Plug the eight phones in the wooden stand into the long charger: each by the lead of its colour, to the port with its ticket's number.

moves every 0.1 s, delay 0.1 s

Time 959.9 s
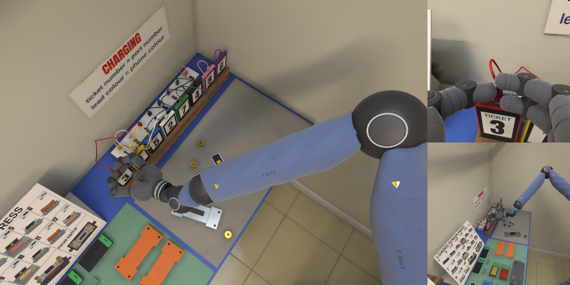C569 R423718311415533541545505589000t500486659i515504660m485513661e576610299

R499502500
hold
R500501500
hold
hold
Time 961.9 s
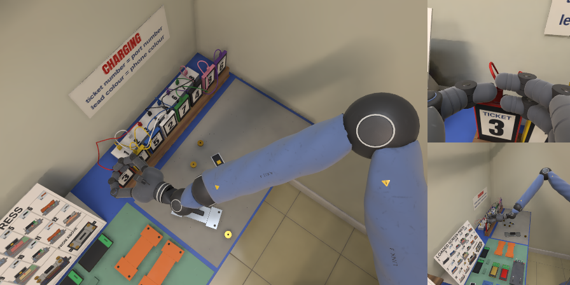C569 R422720310414528543545502589001t500486659i515505660m485513660e573613300

hold
R502505499501500500500
hold
R501505499
hold
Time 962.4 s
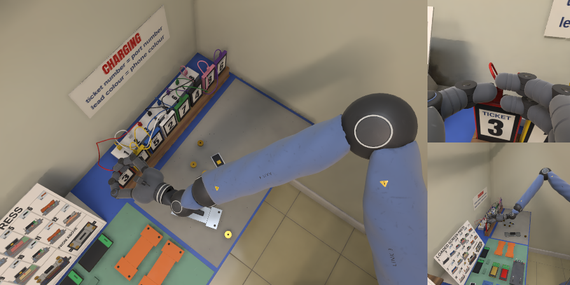C569 R422720310414527544545501589001t500486659i515505660m485513660e573614300

hold
R501506499501500500500
R502507498502500500500
R502508498503500500500
R501508498503500500500
hold
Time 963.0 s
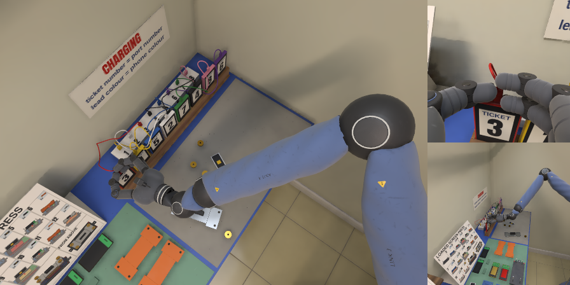C569 R423720310414525545546497589001t500486659i515505660m485513660e572615300

hold
R501505499m500491496
R502502499t500505496i500499497m500495497
R502501499t500498499i500508499m500502499
Rt500493500i500514500m500506500
R504500497t500492501i500514501m500507501
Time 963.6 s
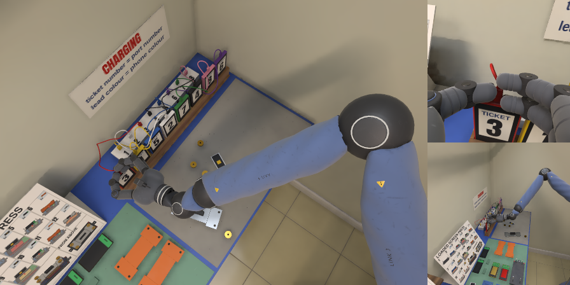C569 R423720310414525545545497589003t500485658i515509659m485514659e572614300

R508497496i500510501m500508501
R513493493500500500500i500504500m500507501
R518488490500501499500m500505501
R521482488499503497500m500501500
R522480487498506495500m500498500
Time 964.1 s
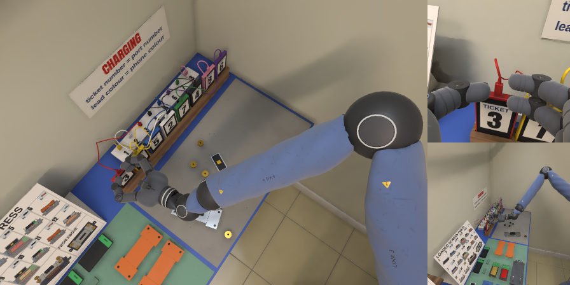C569 R429718307415526546546496589021t500478659i515521660m485523660e576606297

R519481489498506495500
R513487492499505496500
R507493496499504497500
hold
hold
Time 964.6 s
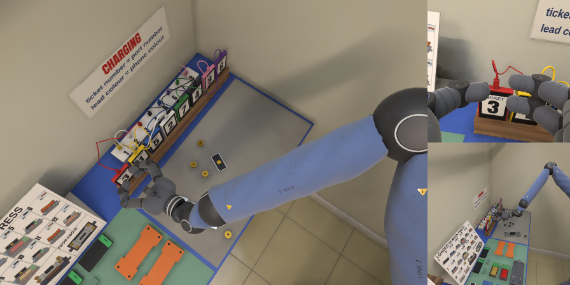C569 R436712303421533551553496585020t500478659i515521660m485520660e579600294

R501497499
R502496499t500496500i500504500m500505500
R506490502497501497500t500488500i500512500m500513500
R512484507493503493500t500484505i500520511m500521511
R520475518489504488500t500483512i500518513m500518513
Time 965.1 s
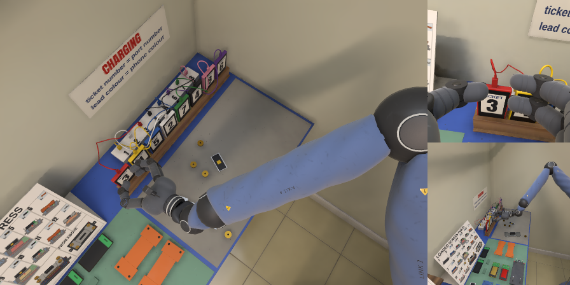C569 R437710304423537551554497584035t500470659i515528660m485528661e582596292

R526472530486505484500t500488511
R526476542486505483500t500494507i500504504m500504504
R522484549487503483500t500498503
R514492541490501486500t500500501
R509495528494501491500t500499500
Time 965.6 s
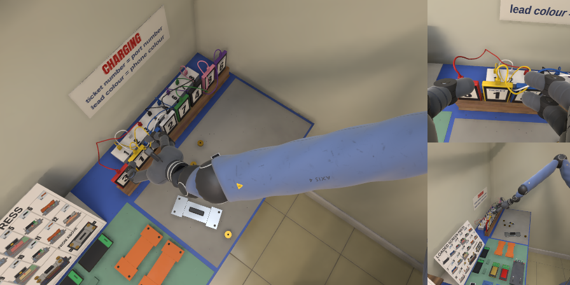C569 R449701323439567544559500581066t500455672i515543673m485544673e594583284

R504497513t500501499
R502497503499500498500
R502497499500500499500t500500499
Rt500499500
R501499498501500501500t500502497i500496494m500495494
